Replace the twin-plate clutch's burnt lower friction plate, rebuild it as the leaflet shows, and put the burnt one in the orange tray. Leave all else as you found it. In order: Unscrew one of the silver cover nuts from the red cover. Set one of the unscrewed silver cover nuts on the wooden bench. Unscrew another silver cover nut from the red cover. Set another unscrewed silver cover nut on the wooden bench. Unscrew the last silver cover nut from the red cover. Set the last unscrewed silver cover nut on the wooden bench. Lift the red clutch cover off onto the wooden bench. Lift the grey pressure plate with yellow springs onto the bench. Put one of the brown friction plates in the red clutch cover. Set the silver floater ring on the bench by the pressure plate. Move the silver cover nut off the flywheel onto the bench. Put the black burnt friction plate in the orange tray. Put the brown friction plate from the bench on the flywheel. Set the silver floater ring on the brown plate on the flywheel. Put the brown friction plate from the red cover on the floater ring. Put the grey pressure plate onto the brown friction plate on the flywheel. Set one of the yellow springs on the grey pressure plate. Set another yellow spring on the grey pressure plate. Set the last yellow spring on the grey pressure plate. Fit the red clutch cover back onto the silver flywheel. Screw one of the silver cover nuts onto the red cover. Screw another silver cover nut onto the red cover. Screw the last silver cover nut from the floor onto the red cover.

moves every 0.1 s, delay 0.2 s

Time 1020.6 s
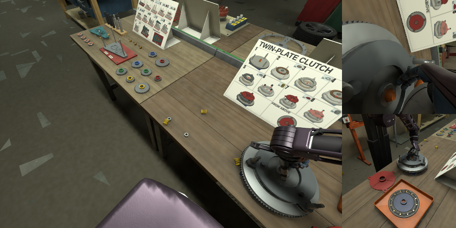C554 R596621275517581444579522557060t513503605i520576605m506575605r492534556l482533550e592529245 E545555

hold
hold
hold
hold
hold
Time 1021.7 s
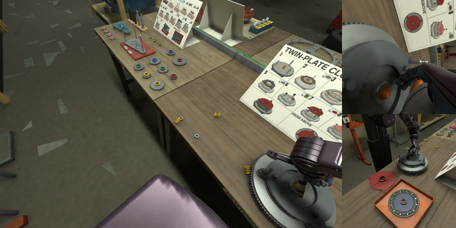C554 R599616266512581443584522550060t513503605i520576605m506575605r492534556l482533550e592525236 E550555

R495474507506496507500
R492474511507496508500
R489477517507495508500
R486480523507495509500e497490493
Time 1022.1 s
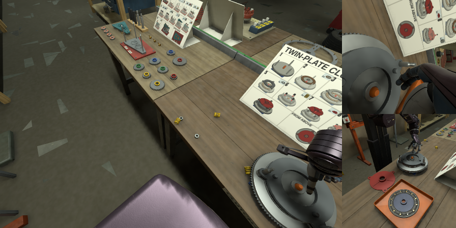C554 R598606268509586449579525556060t513503605i520576605m506575605r492534556l482533550e592517227 E550555

R485487528508494510500e498495500
R483493531509494510500e501503503
R482498533509494511500e506516504
R481501535509494511500e507522505
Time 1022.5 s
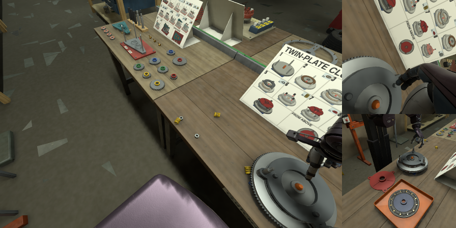C554 R593599278501591459571528565060t513503605i520576605m506575605r492534556l482533550e592515226 E550555

R481502535510494511500e505520508
R481503535510494511500e503515511
R480502536510493512500
R479503536510493512500
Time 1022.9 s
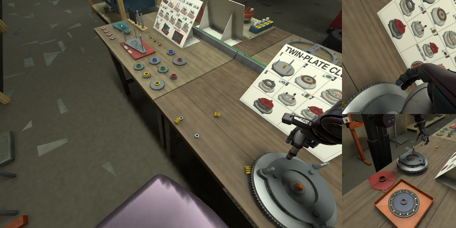C554 R585599293490595471561529574060t513503605i520576605m506575605r492534556l482533550e594523230 E550555

R480503535510493511500
R480504535510493511500
R479505535510493512500
R480507534510494512500e497522515
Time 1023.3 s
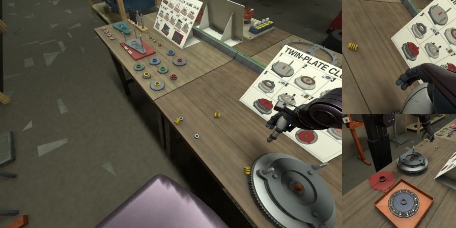C554 R577601308476596483548527583060t513503605i520576605m506575605r492534556l482533550e594531236 E550555

R481509534510494511500
R482511533510494511500
R485515530510494510500
R486518528509494510500
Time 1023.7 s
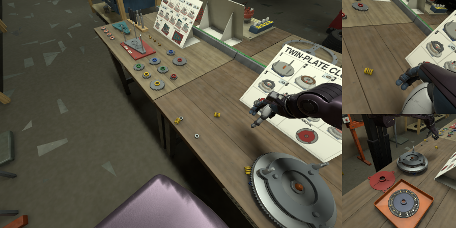C554 R569603323462592492536522591060t513503605i520576605m506575605r492534556l482533550e593541242 E550555

R487522526509494510500
R487524524509495510500
R488524521508495509500
R489522518507495508500
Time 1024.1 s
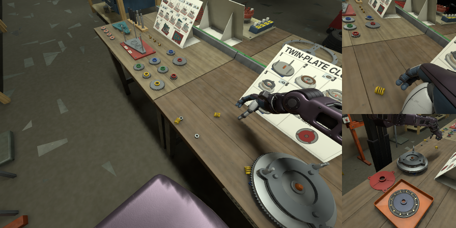C554 R564610333451587499526516595060t513503605i520576605m506575605r492534556l482533550e590552247 E550555

R490521517507496507500
R492519516507496507500
R493517515506497506500
R494515513505497505500
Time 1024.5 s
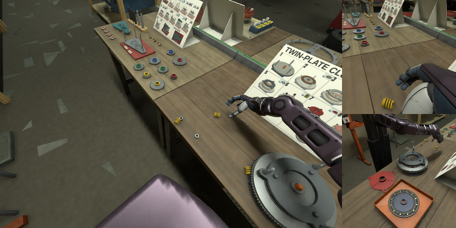C554 R560619342440580504517508598060t513503605i520576605m506575605r492534556l482533550e584568251 E550555

R494513511504498504500
R495510508503498504500
R496505505502499502500e489502508
Re497498504
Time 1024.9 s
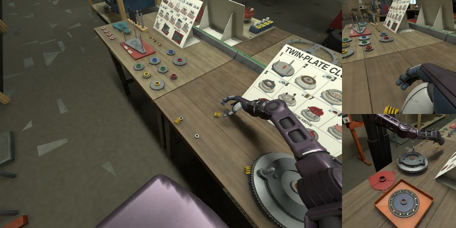C554 R558625347434575507513502599060t513503605i520576605m506575605r492534556l482533550e575577257 E550555

hold
hold
hold
hold
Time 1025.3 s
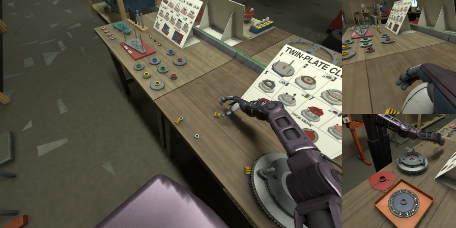C554 R557626349432573507511501599060t513503605i520576605m506575605r492534556l482533550e572578259 E550555

R499500499
R500500499
hold
hold
hold
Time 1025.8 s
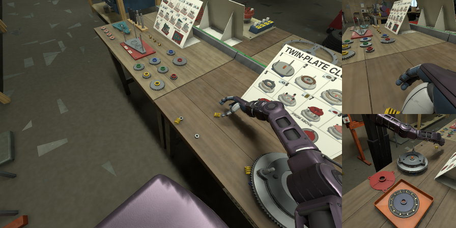C554 R557626348432573507512501599060t513503605i520576605m506575605r492534556l482533550e572578259 E550555

Ri500501500m500499500
Rt500497500i499504500m499491499
Rt500492500i496509500m499471485
Rt500488499i494511499m499466469
Rt500490498i494508498m500474465
Ri498504499m500490475
Ri499502499m501497490
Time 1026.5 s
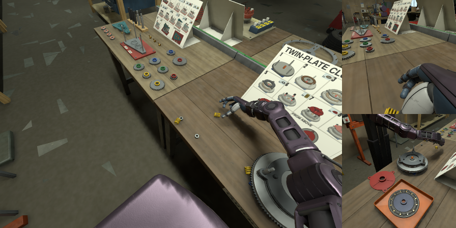C554 R557626348432573507512501599059t512495605i516585605m504547590r492534556l482533550e572578259 E550555

Rm501499494
hold
hold
hold
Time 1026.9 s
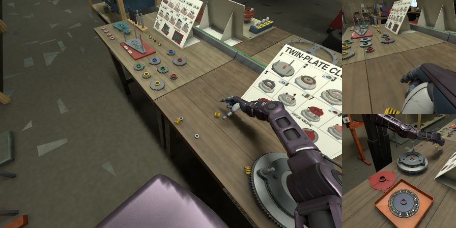C554 R557626349432573507512501599059t512490603i513587605m505537564r492534556l482533550e572578259 E550555

hold
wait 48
R498501500t500509501i499495501
R498503500t500517501i499488501
R498505500t500516501i500488500
